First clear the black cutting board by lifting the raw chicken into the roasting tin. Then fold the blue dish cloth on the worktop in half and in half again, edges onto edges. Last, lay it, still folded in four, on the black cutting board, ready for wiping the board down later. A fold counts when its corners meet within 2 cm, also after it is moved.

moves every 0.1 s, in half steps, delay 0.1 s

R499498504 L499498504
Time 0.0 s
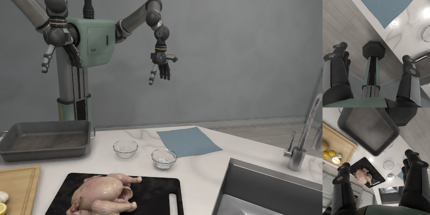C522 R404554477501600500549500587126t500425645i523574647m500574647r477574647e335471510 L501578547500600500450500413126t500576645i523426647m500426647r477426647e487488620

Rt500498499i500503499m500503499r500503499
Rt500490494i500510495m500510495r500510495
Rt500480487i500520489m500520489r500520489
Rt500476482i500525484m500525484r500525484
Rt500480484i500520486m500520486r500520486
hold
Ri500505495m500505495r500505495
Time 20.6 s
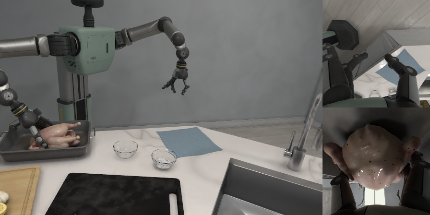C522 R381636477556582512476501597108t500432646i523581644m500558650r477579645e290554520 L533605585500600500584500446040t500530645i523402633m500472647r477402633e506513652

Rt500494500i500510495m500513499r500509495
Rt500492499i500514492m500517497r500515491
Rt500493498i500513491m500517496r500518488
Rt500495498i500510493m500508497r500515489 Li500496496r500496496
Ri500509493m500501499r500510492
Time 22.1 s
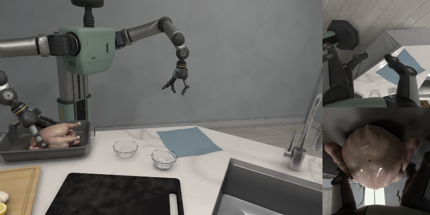C522 R381635477556582512476501597126t500424645i523603629m500574646r477602629e290553520 L533605585500600500584500446040t500530645i523402633m500472647r477402633e506513652

Li500496496r500496496
Li500496497r500496497
Rm500499501
hold
R498496502m500498501
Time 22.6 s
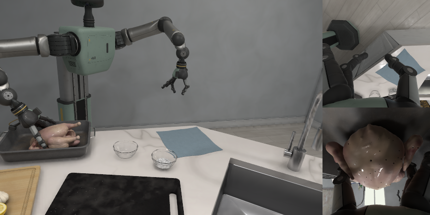C522 R381635477556582512476502597126t500424645i523603629m500576646r477602629e291553520 L533605585500600500584500446040t500530645i523398630m500472647r477398630e506513652

R496482501
R492462500m500497502
R486442499e493490513
R486426499m500499500e493488513
R505418505e498488502
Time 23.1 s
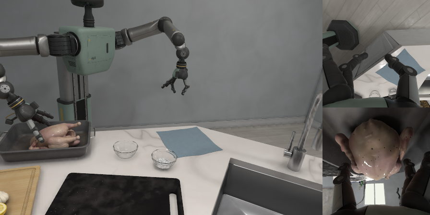C522 R378624476556582512477502597126t500424645i523603629m500573648r477602629e289551523 L533605585500600500584500446040t500530645i523397629m500472647r477397629e506513652

R530422514m500501499e505494487
R530450512
R513478507
hold
hold
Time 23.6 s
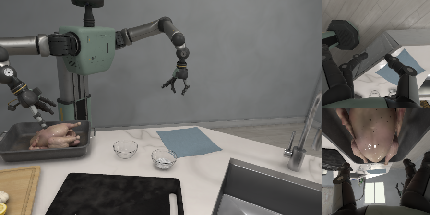C522 R383613478556582512476502597126t500424645i523603629m500574647r477602629e289550522 L534605585500600500584500446040t500530645i523397629m500472647r477397629e506513652

hold
hold
R522500510498498502500t500503500m500498500
R549500520497498506500t500506500m500494500
R572502526498498510500t500509500m500491500
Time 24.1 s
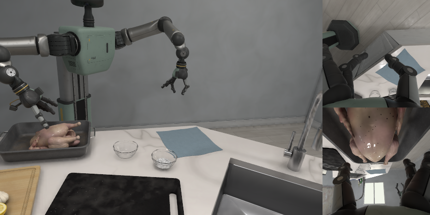C522 R388613480554583512475502597126t500427646i523603629m500572647r477602629e291550518 L533605585500600500584500446040t500530645i523397629m500472647r477397629e506513652

R586502531498498512500t500510500m500489500
R597504535496496511500t500510499m500489499
R601504538495496513500t500508499m500489499e582496402
R599504537495498513500t500507500m500489500
R603502538495498513500t500506500m500489500
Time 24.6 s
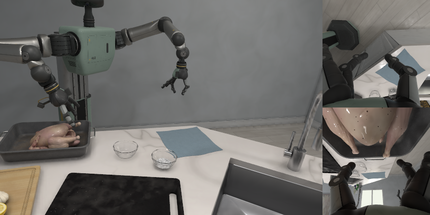C522 R414615488544589511473502596097t500440645i523603629m500555646r477602629e310548494 L533605585500600500584500446040t500530645i523397629m500472647r477397629e506513652

R602502540495496513500t500506500m500489501
R601504538496496511500t500507499m500488500
R601504538496498511500t500508499m500488500
R601502538495498513500t500509500m500488500
R602502540495496513500t500509500m500489500e663484466
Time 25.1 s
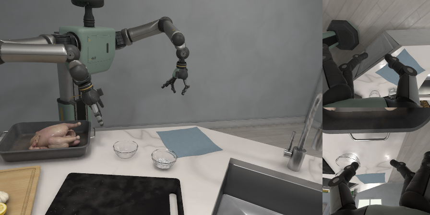C522 R442616497532594508470502595072t500449645i523603629m500538647r477602629e348544475 L533605585500600500584500446040t500530645i523397629m500472647r477397629e506513652

R602504540495496513500t500509500m500490500e660482482
R602504540495496513500t500509500m500495500e657474498
R600504540496496511500t500509500m500496500e652458517
R603502538496496511500t500510500e647450530
R601502538496498511500t500511500m500498500e642452546
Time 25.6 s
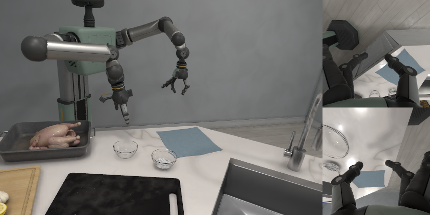C522 R470618507519598506466501594051t500461645i523603629m500529647r477602629e389535476 L534605585500600500584500446040t500530645i523397629m500472647r477397629e506513652

R601502538495498513500t500503500i500499501m500494499e641460560
R603504538494496511500t500512498i500496504m500480494r500498502e635464573
R601504538494496511500t500502500i500500501m500501500r500501500e627478583
R601502538496496511500t500502500m500503501e624494595
R593504534496498511500t500501501m500511503
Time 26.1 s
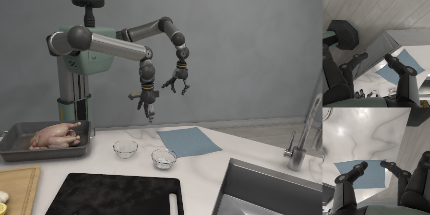C522 R498619517507600502464500593036t500469645i523602630m500523646r477603629e424527496 L534605585500600500584500446040t500530645i523397629m500472647r477397629e506513652

R586504531496498509500t500501500i500501499m500505501e601506609
R566502525497498507500e576502600
R546498517497498504500e554504580
R523498508i500502498e530512544
Re513510519
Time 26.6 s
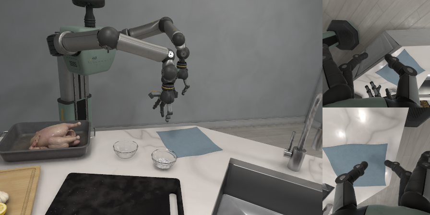C522 R515620523500600500462500593040t500470645i523601631m500527647r477603629e442528517 L534605586500600500584500446040t500530645i523397629m500472647r477397629e506513652

hold
hold
hold
hold
hold
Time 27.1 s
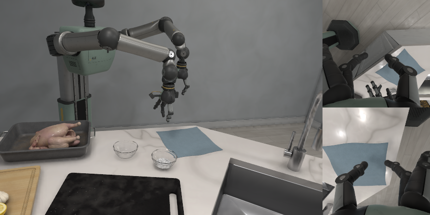C522 R514620522500600500462500593040t500470645i523601631m500527647r477603629e442528517 L534605586500600500584500446040t500530645i523397629m500472647r477397629e506513652

R494500501
hold
hold
R496498499
hold
R496506501t500503500i500502498m500496500
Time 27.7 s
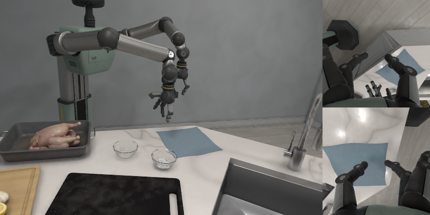C522 R514620522500600500462500593040t500470645i523601631m500527647r477603629e442528516 L534605586500600500584500446040t500530645i523397629m500472647r477397629e506513652

R498524502498502500500t500505500m500495500
R497542504498504500500m500495500
R497556506498504500500t500505500m500496500
R497558504498504500500t500503499i500502498m500494498r500499501
R497550504498504498500t500511497i500499500m500483494r500496503
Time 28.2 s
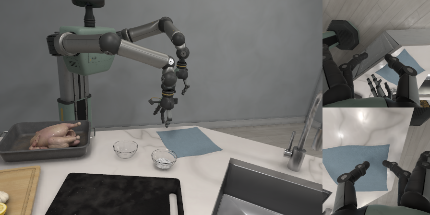C522 R514632523500600498465501594028t500476645i523600631m500521646r477603629e444536517 L534605586500600500584500446040t500530645i523397629m500472647r477397629e506513652

R496542501t500501500i500502498m500500501r500499500
R496538501t500505499i500502498m500493499r500499501
R496534501t500497502i500506494m500508503r500502498
R496532501498500500500i500504496
R496526501t500497501r500501499
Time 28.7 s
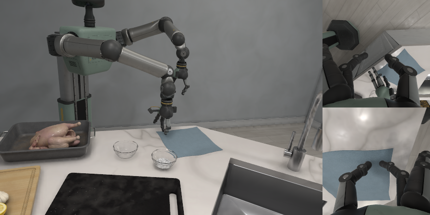C522 R514643523501600498466502594021t500479645i523599633m500518646r477602630e445542518 L534605586500600500584500446040t500530645i523397629m500472647r477397629e506513652

R498512500
R496508499m500503501
R496506499m500504501
R496504499i500507494
Rt500498501m500505502
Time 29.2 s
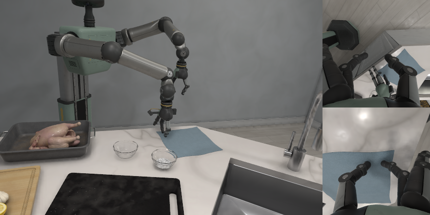C522 R515644523501600497466503594023t500478644i523598633m500519645r477603629e445543519 L534605586500600500584500446040t500530645i523397629m500472647r477397629e506513652

Ri500504496
Rm500505502
Rm500506503
Ri500503497
Rt500497501i500504496
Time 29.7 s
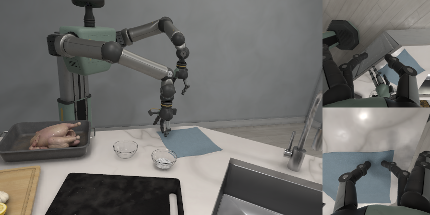C522 R515644523501600497466503594024t500478645i523599633m500519646r477603629e445543518 L533605586500600500584500446040t500530645i523397629m500472647r477397629e506513652

R486504497500496500500i500504496m500507503
R473504493500490500500i500504496
R458504488500484500500i500504496m500508503
R448504484500480502500i500504496
R445504481500478502500t500501500m500508502
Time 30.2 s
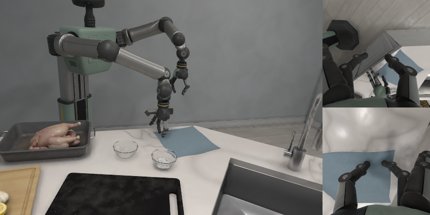C522 R508644521501600498456503590028t500476645i523599633m500521647r477603629e440540511 L534605586500600500584500446040t500530645i523397629m500472647r477397629e506513652

R445504481500478500500
R447504482500478500500
R446504484500476502500i500504496
R446504484500476502500m500504501
R446504484500476500500
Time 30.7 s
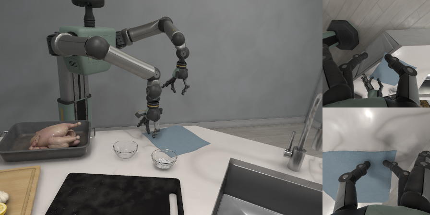C522 R495644517501600498438502579029t500477645i523598633m500524647r477603629e431536500 L534605586500600500584500446040t500530645i523397629m500472647r477397629e506513652

R448504482500478500500m500503501
R447502482500478500500i500504496m500502501
R448502484500478500500
R448504484498476500500
R452504485500478502500m500502501
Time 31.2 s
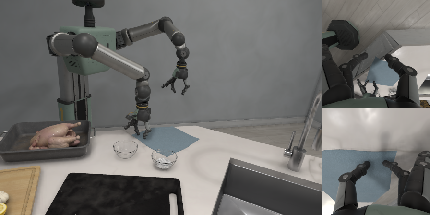C522 R482644512502600499423503564028t500477645i523598633m500522647r477603629e421533491 L534605585500600500584500446040t500530645i523397629m500472647r477397629e506513652

R458504486500482502500i500504496m500502502
R469502490500488500500
R482502497t500500499
hold
Ri500504496m500503501
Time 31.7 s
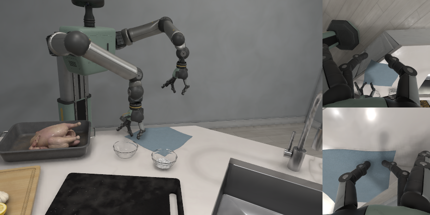C522 R477644510502600499418502557026t500477645i523598633m500521647r477603629e416532488 L533605585500600500584500446040t500530645i523397629m500472647r477397629e506513652

hold
R498494500t500497500m500507501 L496502491
R500478498t500494501m500511501 L489508471
R507456497i500504496m500509500 L484518448500502500500
R511438494t500495500m500503499 L479526429
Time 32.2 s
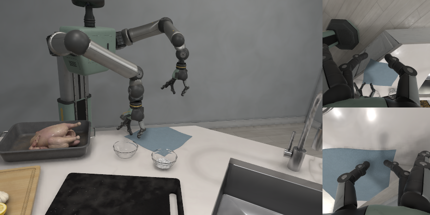C522 R477639510502600499418502557038t500473645i523597634m500529648r477603629e415530488 L532607579500600500584500446040t500530645i523397629m500472647r477397629e506514646

R525436488m500499499 L475528418
R545442478500500502500 L474530412500502500500
R562452475 L473534405
R564468474502500502500i500504497 L475534408498502498500
R556478476e545496539 L474532412498504498500
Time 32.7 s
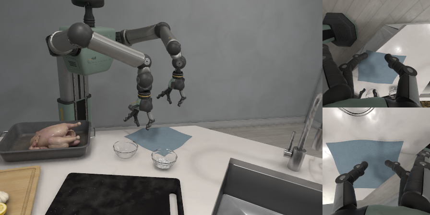C522 R490626504501600500418501557041t500470645i523597634m500528647r477603629e421524494 L525616554500600500583500445040t500530645i523397629m500472647r477397629e500523622

R538484483 L477528418
R522488492500500500500i500504496 L479522431
R509494498 L482516448
Ri500504497 L489510471
L496502491498502500500
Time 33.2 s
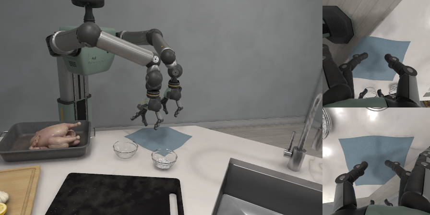C522 R496623501500600501418500557041t500470645i523599632m500528647r477603629e426524498 L521622537500600500582500443040t500530645i523397629m500472647r477397629e489531604

hold
Ri500501499
hold
L497500504
R496500501 L497502504
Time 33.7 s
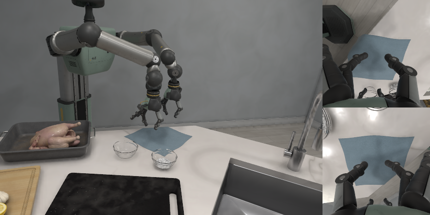C522 R496623501500600500418500557041t500470645i523602629m500528647r477603629e426524498 L521622537500600500582500443040t500530645i523397629m500472647r477397629e489531604

R494516499498502500500 L497520504
R491534496 L498538502500502498500
R487552493498504498500 L498556500498504498500
R486558489 L498562500496504497500
R485554493498504498500 L498556502498504498500
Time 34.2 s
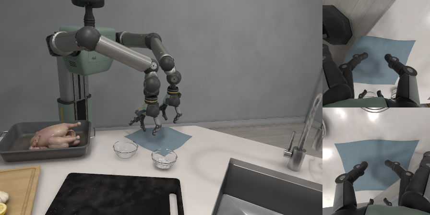C522 R494634499501600499419501559041t500470645i523602629m500528647r477603629e425530496 L521634536501600499581499441040t500530645i523397629m500472647r477397629e489538603

R491542496 L500544502
R494536499 L497536504
R496536501 L497532504
R499532504 L499530504
R499530504 L499528504
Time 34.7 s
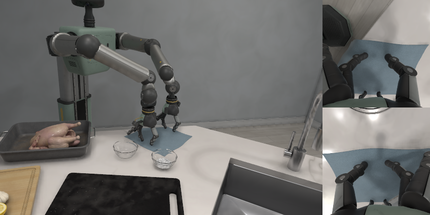C522 R493644498502600499420502560040t500470645i523602629m500528646r477603629e426536495 L521644536502600499580498440040t500530645i523397629m500472646r477397629e488546600

Rt500501500 L499522504
R500516502t500506499i500498502m500493500r500497502 L502516502
R502512502t500512497i500494505m500486497r500494505 L502512502500502500500t500499500m500498502
R502510502t500516496m500479494r500494505 L502510502m500497502
R498508502t500512497i500494505m500485496r500494505 L499508504t500498500i500501501m500502501r500501501
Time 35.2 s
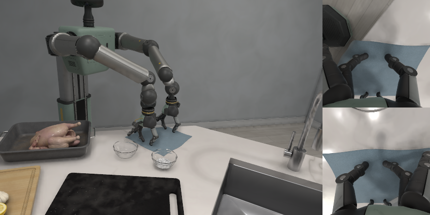C522 R493645498502600498420503560021t500477642i523598633m500516643r477598632e426537495 L521645536502600499580498440038t500529645i523397629m500473645r477397629e487546600

R495504503t500507500i500494505m500495500r500494505 L499506504t500495499i500505504m500508500r500505504
Rt500502502i500494505m500502503r500493505 Lt500491498i500506505m500513498r500506505
Rt500499503i500493505m500505504r500493504 Li500506505r500506505
Ri500498502m500504503r500493504 Lt500495499i500506505m500505499r500506505
Ri500501499m500504502r500495503 Lt500497500i500506505m500500501r500506505
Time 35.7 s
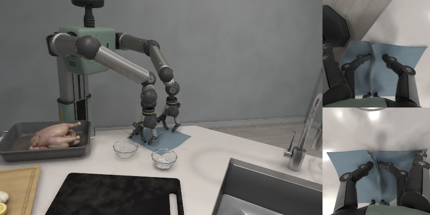C522 R493645498503600498420503560010t500484642i523590639m500512644r477589639e426536495 L521645535502600499580497439020t500522643i523404634m500484643r477404634e488546600

Rt500498502i500504497m500504502r500501500 Lt500500501i500507505m500497502r500507505
R495506503500500500500i500505496m500504502r500504498 L495504505498498498500i500503502m500496502r500503502
R495508503498500498500i500507494m500504502r500507496 L495506507497498495500i500499499r500499499
R495508503496500497500i500507494r500506496 L497506506496500497500t500501501i500498498m500495502r500498498
R495506503i500507494r500506496 L497506506i500497497r500497497
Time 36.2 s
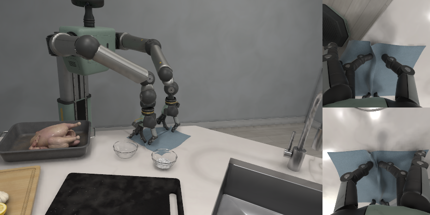C522 R493644498505600497420506560011t500484643i523592638m500512644r477593637e425536494 L521645536505600496580494440020t500522644i523408637m500485643r477408637e490545603

Ri500507494r500504496 Lt500501501i500496497m500494503r500496497
Ri500507494r500504497 Li500495497r500495497
Rm500505502r500503497 Li500496497r500496497
Ri500506495r500505496 Li500497498r500497498
Ri500506495 Li500497498r500497498
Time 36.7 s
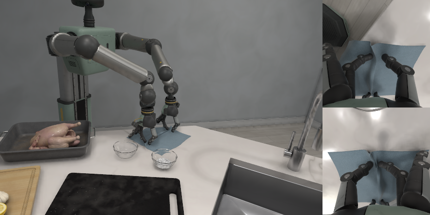C522 R493644498505600497420506560011t500484643i523595635m500512644r477597634e425536494 L521645536505600496580494440020t500522644i523403634m500485644r477403634e490544603

hold
Rm500504502 Lt500500501m500495503
R495504503t500502500m500499500 Lt500497500m500500501
Rt500506499i500499500m500493498r500497502 Lt500492498i500501500m500507499r500501500
Rt500511497i500496503m500487495r500494505 L497506506t500488496i500504503m500513496r500504503
R498504502i500494504m500487495r500493505 L497504506t500488496i500506504m500513496r500506504
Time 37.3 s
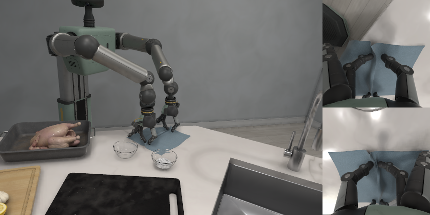C522 R493645498505600497420506560002t500487643i523595635m500507643r477598633e424536494 L521645536505600496580494440009t500517643i523405635m500490643r477405635e491545603

Rt500508497i500496503m500490496r500494505 Lt500490497i500505503m500510496r500505503
Rt500508498i500498502r500493505 Lt500493499i500502502m500507498r500502502
Rr500493504 Lt500493499
Rt500508497m500490496r500495503 Li500499499r500499499
Rt500508497i500499500m500489496r500495503 Lt500492498m500509497
